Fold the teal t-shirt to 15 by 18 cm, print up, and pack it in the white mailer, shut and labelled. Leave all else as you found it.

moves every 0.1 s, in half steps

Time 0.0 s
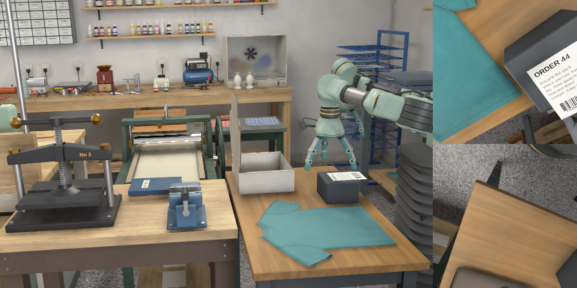C516 R615617698500600500497500400142t500418647i571541647m429541647e638578760 L584620612500600500503500600142t500582647i571459647m429459647e631570560

R502498499 L502498499
B501503501
B505511502
B510521504
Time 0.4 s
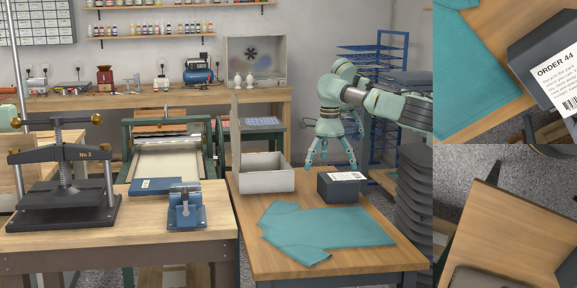C516 R614617696500600499497499400142t500418647i571541647m429541647e637578758 L583619610500600499503501600142t500582647i571459647m429459647e630570559

L500500492 B515532507
B519542510
B523551512
B525557512
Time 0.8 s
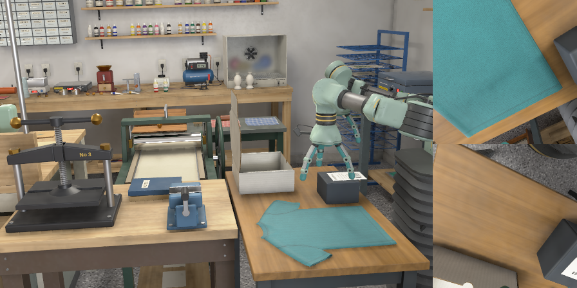C516 R604617673500600500500500400142t500418647i571541647m429541647e626578740 L575620587500600500500500600142t500582647i571459647m429459647e625570540

B527561513
B528563514
B528563514
B527561514
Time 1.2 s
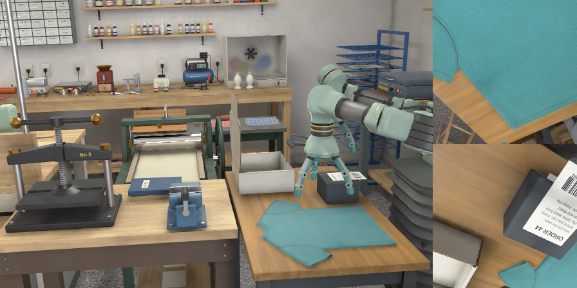C516 R591617643500600500504500400142t500418647i571541647m429541647e612578712 L566620556500600500496500600142t500582647i571459647m429459647e618570512

B526558513
B523552512
B520543509
B515534508
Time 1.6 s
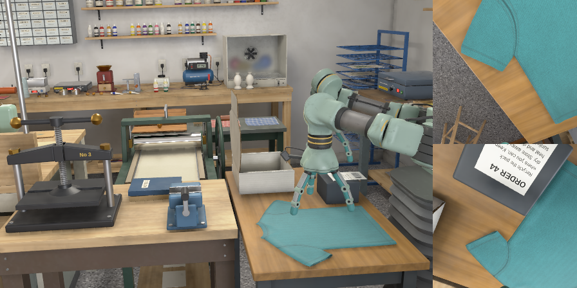C516 R582617618500600501507501400142t500418647i571541647m429541647e600578687 L559620530500600501493499600142t500582647i571459647m429459647e612570487

B511524505
B506512503
hold
hold
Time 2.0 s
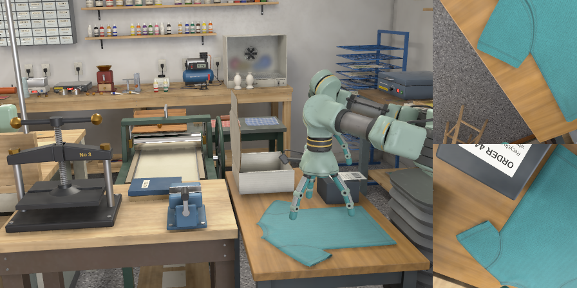C516 R580617614500600500508500400142t500418647i571541647m429541647e596578679 L558620525500600500492500600142t500582647i571459647m429459647e611570480

hold
hold
hold
hold
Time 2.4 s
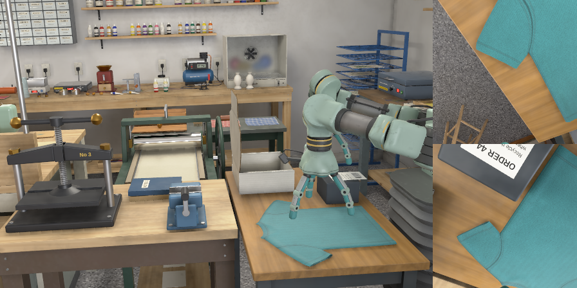C516 R580617614500600500508500400142t500418647i571541647m429541647e596578679 L558620525500600500492500600142t500582647i571459647m429459647e611570480

hold
hold
hold
hold
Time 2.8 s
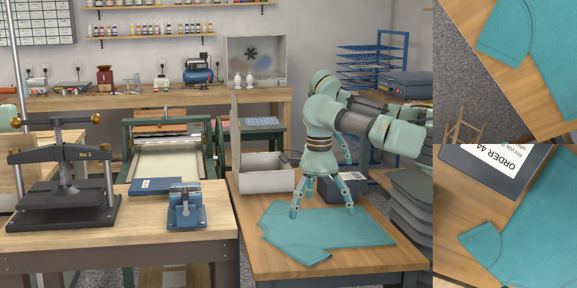C516 R580617614500600500508500400142t500418647i571541647m429541647e596578679 L558620526500600500492500600142t500582647i571459647m429459647e611570480

hold
R503498495t500505500i496498500m504498500 Lt500495500i495503500m505503500
R505498490t500512500i490494500m510494500 L502500499t500488500i489506500m511506500
R507500481t500511500i490494500m510494500 L502502501t500488500i490506500m510506500
R508500472t500509499i491495499m509495499 L502504499t500491500i491505500m509505500
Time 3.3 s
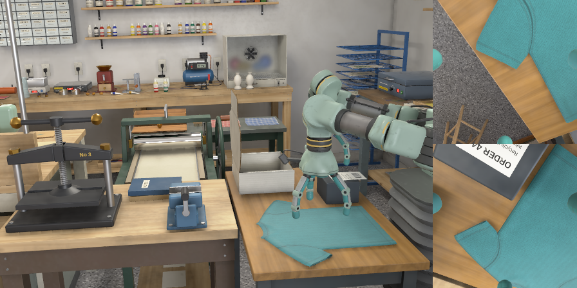C516 R580617612500600500508500400123t500430647i560535647m440535647e595578678 L558620526500600500492500600123t500570647i560465647m440465647e611570480

R511502461t500506500i491495500m509495500 L502504499t500494500i490506500m510506500
R513502454t500505500i490494500m510494500 L502506499t500495500i490506500m510506500
R517504445t500506500i490494500m510494500 L500508500t500495500i491505500m509505500
R517506438t500507500i490494500m510494500 L500510500t500493500i490506500m510506500
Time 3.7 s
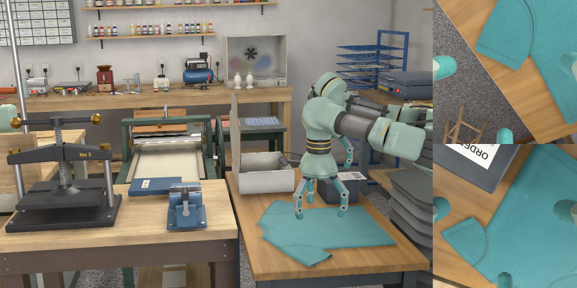C516 R582618604500600500508500400100t500438647i549528647m451528647e592578672 L558622526500600500492500600101t500562647i549472647m451472647e610571479

R517506432t500508500i490494500m510494500 L500512500t500492500i490506500m510506500
R518506430t500508500i490494500m510494500 L500514500t500492500i490506500m510506500
R521506425t500508500i490494500m510494500 L500516500t500491500i490506500m510506500
R523508424t500508500i489494500m511494500 L500516500t500491500i490506500m510506500
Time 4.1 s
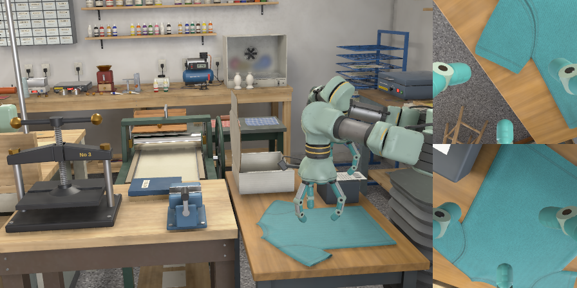C516 R585619592500600500508500400075t500448647i537521647m463521647e588579660 L557625525500600500492500600074t500551647i536479647m464479647e610573479

R522510422t500508500i489494500m511494500 L500516500t500492500i489506500m511506500
R522510422t500511500i489494500m511494500 L499516498t500489500i489506500m511506500
R522510422t500512500i495497500m505497500 L498518499t500488500i495503500m505503500
R523510424t500512500i495497500m505497500 L498520501t500487500i496502500m504502500
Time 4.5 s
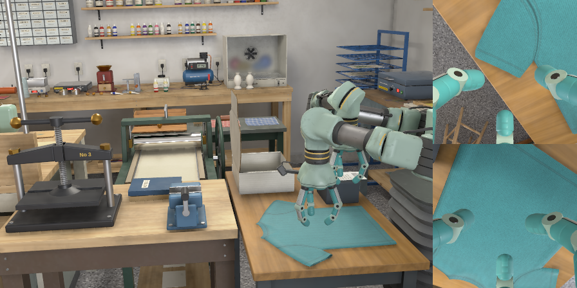C516 R589621578500600500508500400050t500462647i526515647m474515647e585581647 L557628525500600500492500600050t500538647i526485647m474485647e610575479

R522510429t500512500i496498500m504498500 L498520501t500494499i498501499m502501499
R523510432t500503499i496497498m504497498 L500518500t500493498i488507496m512507496
R523512437t500511496i484491493m516491493 L500520500t500496500i499501500m501501500
R522512443t500503500i499499500m501499500 L498520501t500493499i493504498m507504498
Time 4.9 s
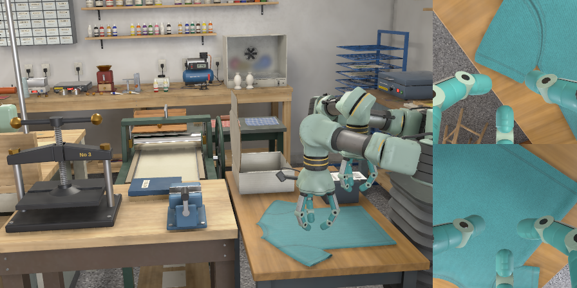C516 R593624566500600500508500400026t500473645i516509643m484509643e584582634 L556632525500600500492500600035t500529646i520488646m480488646e609577478

R520512450t500511497i490494496m510494496 L499520502t500484495i485509492m515509492
R518512457t500499502i507504503m493504503 L499520502t500500501i504498501m496498501
R518514463t500499501 L499520502t500505502
R518516470t500497502 L499520502
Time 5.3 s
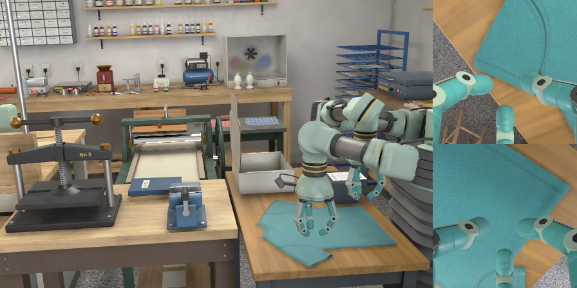C516 R596626558500600500508500400032t500475646i520512646m480512646e585583626 L555636525500600500492500600034t500527646i521488646m479488646e608580478

R519518471 L498520501
R521522473 L498518501
R521526473 L500518500
R521530473 L500518500
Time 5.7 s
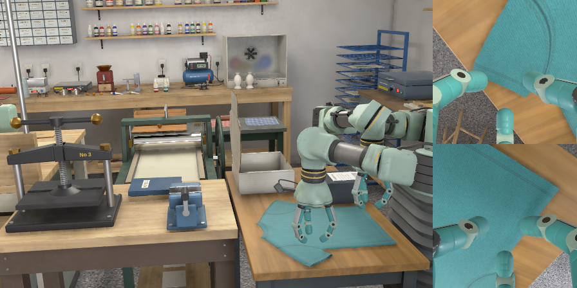C516 R599631553500600500508500400035t500474646i522513646m478513646e585587620 L555640524500600500492500600039t500528647i524487646m476487646e608582478

R519532473 L498518501
R522534475 L499516502
R520534477 L499514502
R520534477e504534472 L501514502
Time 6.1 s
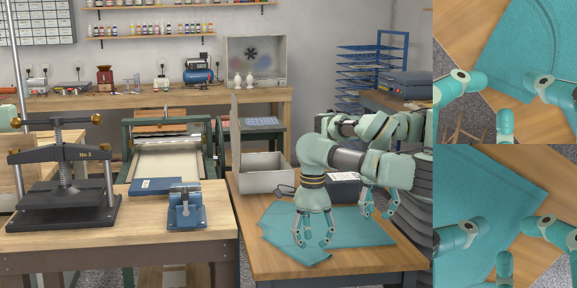C516 R602637548500600500508500400035t500474646i522513646m478513646e586591615 L554643524500600500492500600039t500528647i524487646m476487646e607584478

R518534478e505534474 L501514502
R519532480e504536478 L500512500
R516530483 L500510500
R515526487 L501506502
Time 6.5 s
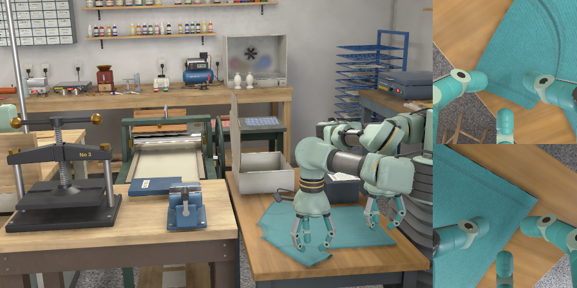C516 R605643545500600500508500400035t500474646i522513646m478513646e586597611 L554645524500600500492500600039t500528647i524487646m476487646e607586478

R514524490 L501506502
R512518490 L501506502
R508512493
R507508496
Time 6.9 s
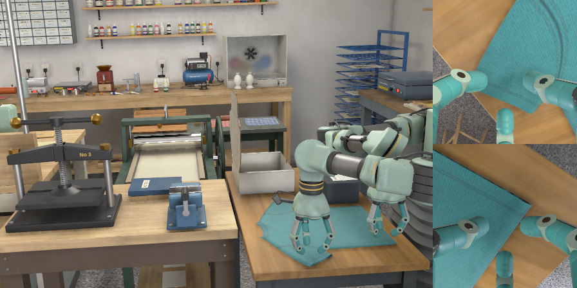C516 R607646543500600500508500400035t500474646i522513646m478513646e587600609 L553647524500600500492500600039t500528647i524487646m476487646e607587478

hold
L503498503
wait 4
R503496503 L503494503
hold
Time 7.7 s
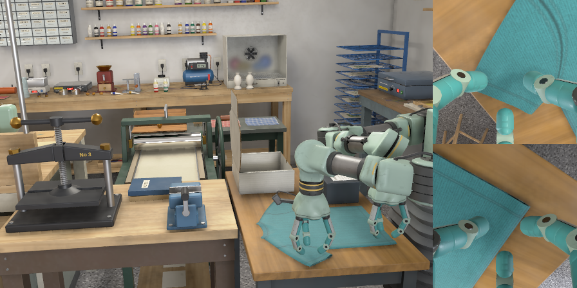C516 R607647543500600500508500400035t500474646i522513646m478513646e587600608 L554647524500600500492500600039t500528647i524487646m476487646e607587478

hold
R503496503 L503496503
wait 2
R501502502 L502502501
R501506502 L502506501
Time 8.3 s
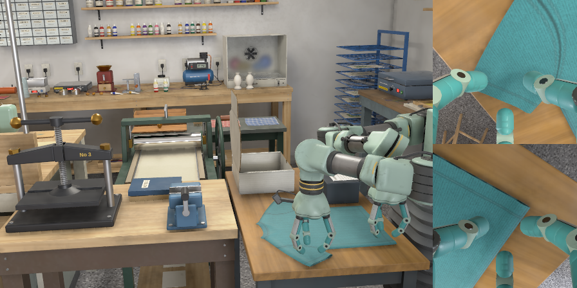C516 R607647543500600500508500400035t500474646i522513646m478513646e587600608 L554647525500600500492500600039t500528647i524487646m476487646e607586478

R501514502 L502514501
R501518504 L502516501
R501518504 L502516501
R501514502 L500512500
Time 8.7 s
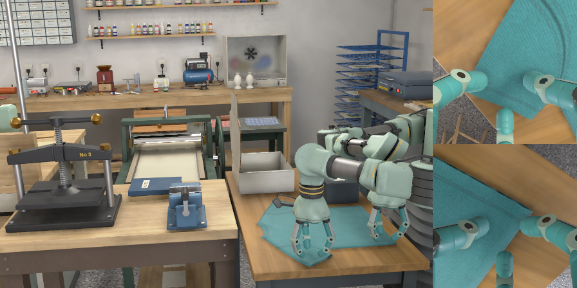C516 R607650543500600500508500400035t500474646i522513646m478513646e587602609 L554650524500600500492500600039t500528647i524487646m476487646e607588478

L501508502
R501502502
hold
hold
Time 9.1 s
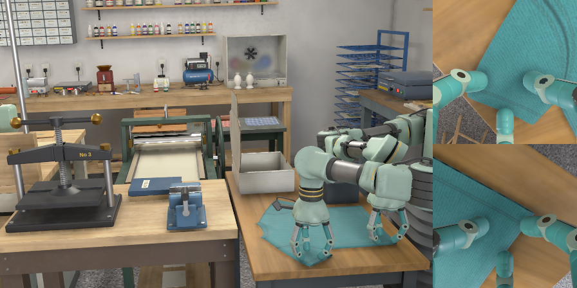C516 R607651543500600500508500400035t500474646i522513646m478513646e587603609 L553651524500600500492500600039t500528647i524487646m476487646e607589478

hold
R502498501
R502500501 L502500501
R502502501 L502502501
R502504501 L502504501
R502504501 L502504501
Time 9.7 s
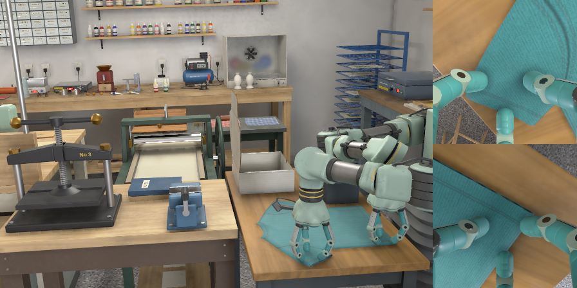C516 R607652543500600500508500400035t500474646i522513646m478513646e587604609 L554652524500600500492500600039t500528647i524487646m476487646e607590478

R503504503 L503504503t500495499i494503498m506503498
R501504504 L501504504t500497500i497501500m503501500
R501504504t500506498i493496497m507496497 L502506506t500492497i489506496m511506496
R502504506t500513495i483491492m517491492 L502506506t500482492i478513488m522513488
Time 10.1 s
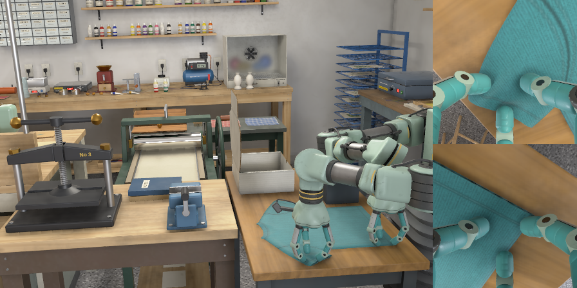C516 R607653543500600500508500400032t500476646i521512646m479512646e587605609 L554653525500600500492500600029t500524646i519489645m481489645e607590478

R502506506t500522490i474485484m526485484 L502504506t500473486i469518478m531518478
R500504508t500523488i473484481m527484481 L502500506i476514483m524514483
Rt500516491i482489487m518489487 L502498508t500485492i481510487m520510487
R502500508t500513493i483491489m516492490 L502500508t500485492i481510487
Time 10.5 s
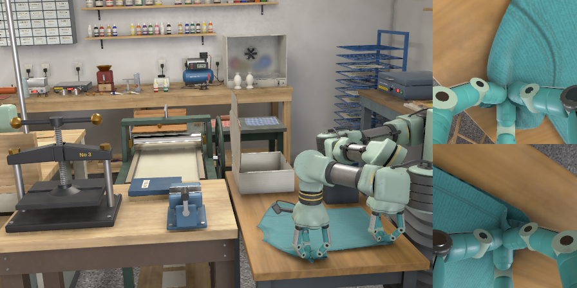C516 R607654544500600500508500400000t500492640i506502638m495500638e587605610 L553654525500600500492500600003t500512641i507497640m492497640e606591479

R502502508t500513493i482491488m516493489 L502502508t500483491i479511485m521511485
R502504508t500514493i480491487m518492488 L502504508t500482490i478511484m522511484
R500502508t500514493i482491488m517492489 L500504508m523512483
R500502508t500512494i484492491m515493492 Lt500481489i478512482
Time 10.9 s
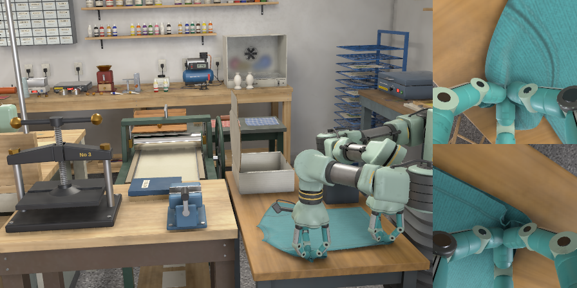C516 R607654544500600500508500400000t500492642i505502640m495501640e587606611 L553654526500600500492500600002t500511642i507497641m492496641e606591479

R500504508t500510495i486493492m513494493 L500504508i477513482
R500504508t500512494i484491490m516492491 Lm524513482
R501504510t500518489i477487481m523488482 L502504508
R502504512t500518488i476486480m524487481 L503504510t500481488m524513481
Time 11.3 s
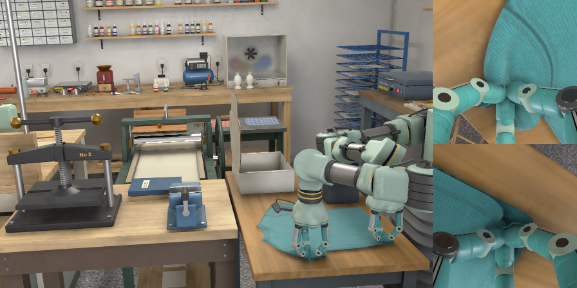C516 R607654545500600500508500400000t500494643i505503642m495503642e586605611 L553653527500600500492500600002t500510643i507496641m492496642e605591480

R502504512t500519487i475486479m524486480 L501504510i476513481
R501504510 L502504512
R500502508
hold
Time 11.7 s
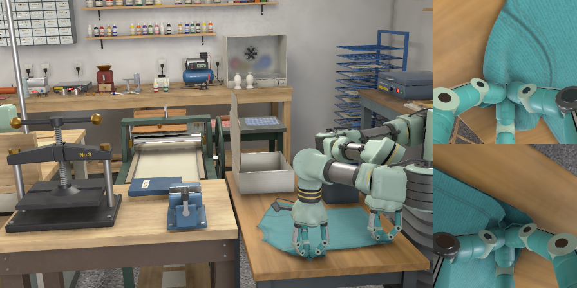C516 R607654546500600500508500400000t500494643i505503642m495503642e586606613 L553653528500600500492500600002t500510643i507496642m492496642e605591481

R502504506
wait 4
R501500504 L503498503
R501494504 L502492506
R502488506 L502480508
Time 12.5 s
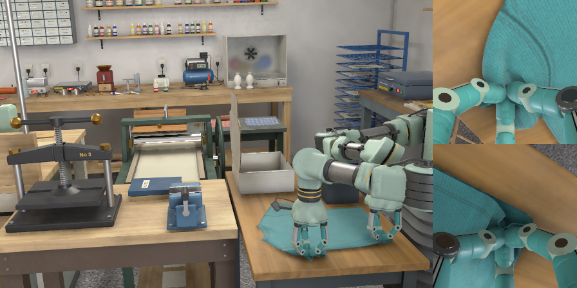C516 R606653547500600500508500400000t500494643i505503642m495502642e586605613 L553653529500600500492500600002t500510643i507496642m493496642e605591481

R502480506 L501470510
R504476505 L502462512
R504474505 L503460516m525513480
R503478510498498501500 L502462520496500501500
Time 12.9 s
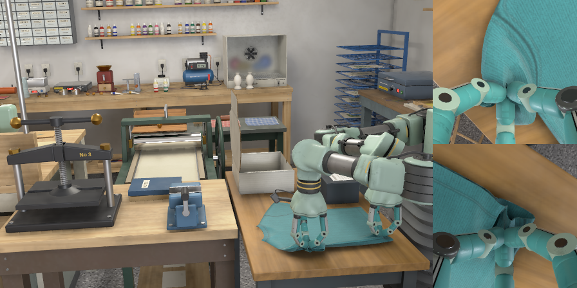C516 R607650548500600500508500400000t500493643i505503642m495502642e586603613 L553647530500600500492500600002t500511643i507497642m493497642e605587482

R502480512496500501500 L500466527494500500500t500480487
R501480518492500500500 L499468538491500498500
R501480523487500500500 L499468546487498500500i476513480
R500482527485500498500 L499466552485500500500
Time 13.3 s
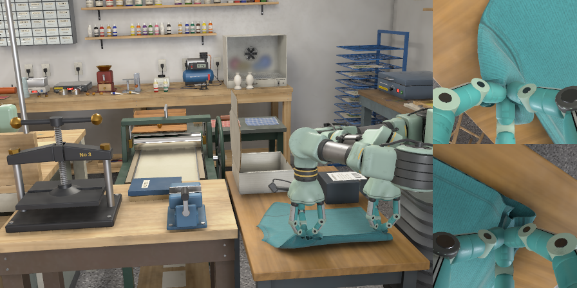C516 R606647550500600495508495400000t500493643i505503642m495502642e585602617 L552642536500600494492506600002t500511643i507497642m493497642e602583488

R500482527485500498500 L500468554484500501500
R499484525485500498500 L499472552485500498500
R501486523485500500500 L499476546485500498500
R501490518487500500500 L500480535487500500500
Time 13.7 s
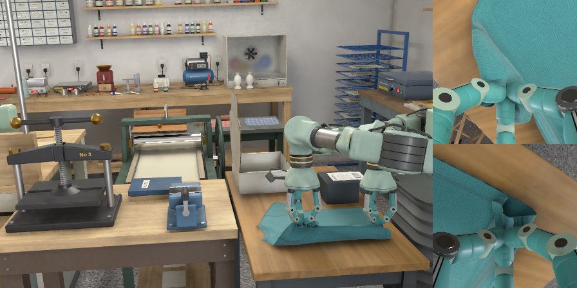C516 R606645554501599486508486401000t500493643i505503642m495502642e584605625 L552638545501599485492515599002t500511643i507497642m493496642e598577500

R502492514 L502486527492500500500
R502494508496500499500 L502492514
L502494506498500501500
L502496501
